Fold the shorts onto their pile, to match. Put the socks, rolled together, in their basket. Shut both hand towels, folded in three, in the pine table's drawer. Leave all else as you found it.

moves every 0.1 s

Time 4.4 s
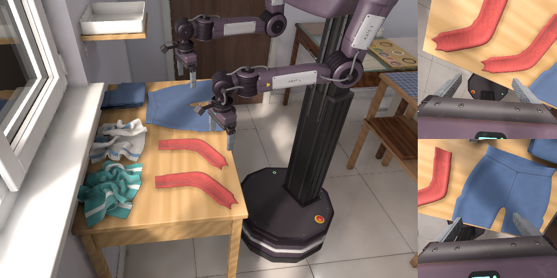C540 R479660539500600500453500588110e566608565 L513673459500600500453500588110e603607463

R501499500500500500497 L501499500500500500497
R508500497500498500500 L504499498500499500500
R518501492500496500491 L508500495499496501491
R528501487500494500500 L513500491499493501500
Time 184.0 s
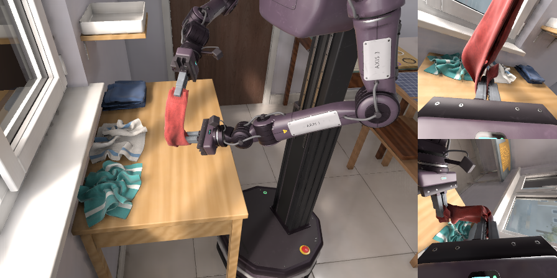C540 R480620442478552418486415450004e518589573 L478661446407527525516468593004e606604410

R502502500 L500498500517495497500
R502501499 L501499500513496498500
L501499499509498499500
R501500500 L501499500505499499500
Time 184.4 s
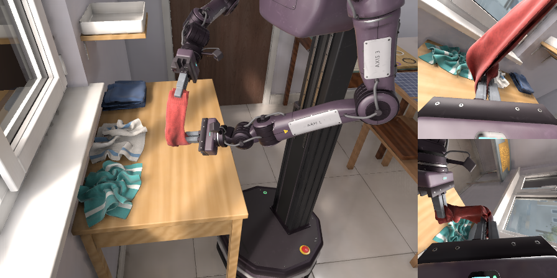C540 R480620442478552417486414450004e518589573 L478661446406524525509449586004e607604414

hold
hold
hold
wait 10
R502500500 L501499500505499499500
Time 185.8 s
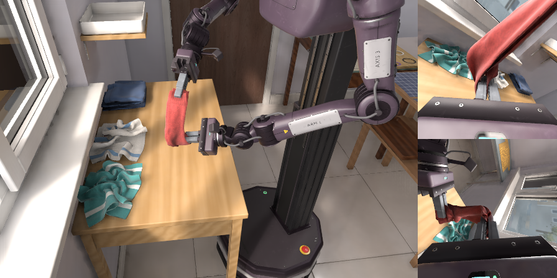C540 R480621442478552417486414450004e518589573 L478661446406525525509449585004e607604414

R502501500 L501499500510498498500
R502501500 L501499500513497498500
R502501500 L501499500516496497500
R502502500 L501498500517496497500
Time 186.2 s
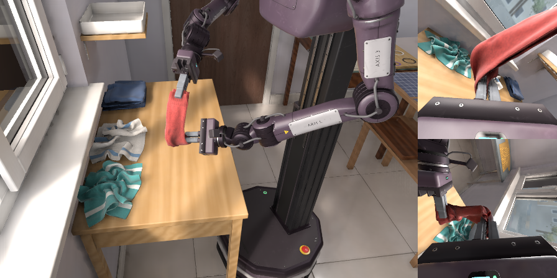C540 R481621442478552417486415450004e519589573 L478661446406523525503433574004e607604416

R503502500499500501500 L501498501517496497500
R503502500 L500499499518496497500
R502502501 L500499499518496497500
L501499500517496496500
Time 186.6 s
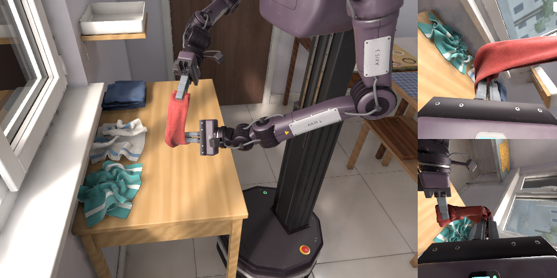C540 R481622442477551417487414451004e520589573 L478660446405521525496416553004e607605420

R501501500 L501499500517496496500
R502501500 L501498500518497497500
R503501501499500500500 L501499500518497497500
R503501501 L500498501517497497500
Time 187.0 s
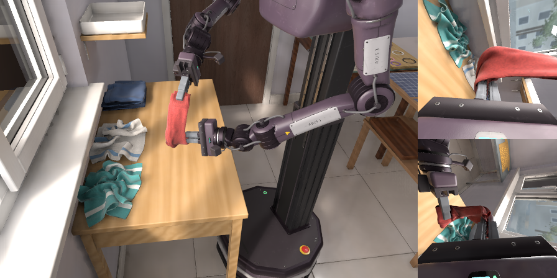C540 R481623443477550417487414451004e520589574 L477660447405519525489405528004e608605424

R502502500 L501498500517496497500
R502501500 L501499500517496497500
R502501500 L501499500518497497500
R502501500 L501499499518497497500
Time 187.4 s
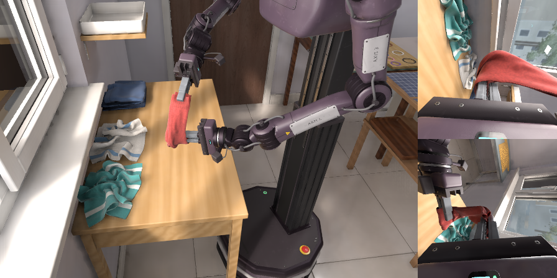C540 R482624443477550417487414452004e521589574 L477660447405517525483401502004e607605428

R502502500 L500498500517497496500
R502502501 L500498500517498496500
R501502501499500500500 L500498500518498497500
R501502501 L501499499518497497500
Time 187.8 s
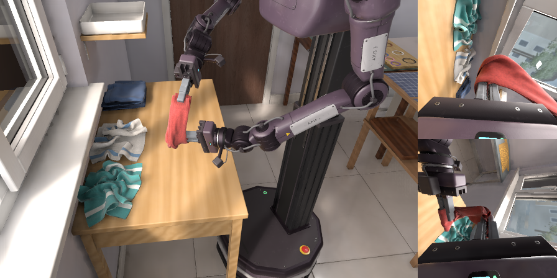C540 R482625443477550416487413452004e521589574 L477659447404515525479406475004e606605431

R502502501 L501499500518497497500
R502502500 L501499500518498497500
R501502500 L501498500517498497500
R501501500 L501498499517498497500
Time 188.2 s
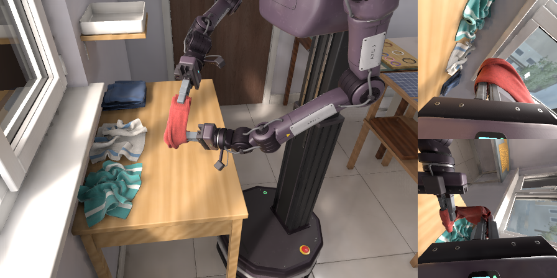C540 R482626444478549416487413452004e522589574 L477659447404512525476417450004e605605434

R502501501 L501498500518498496500
R502502501499500501500 L500498500518498496500
R501502501 L500498501518498497500
L500499500517498497500
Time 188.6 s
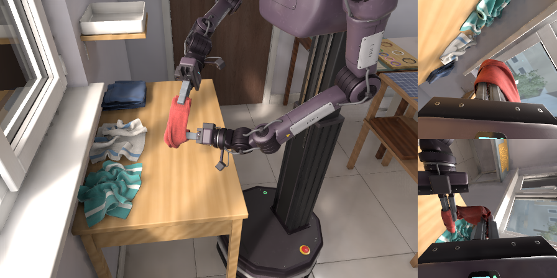C540 R482628444477548416487413453004e522589575 L477658447404510526474435428004e604605437

R501501500 L500499499517498496500
R501501500 L501498499518499496500
R501501500 L501498499518499496500
R501502501 L501499499518498496500
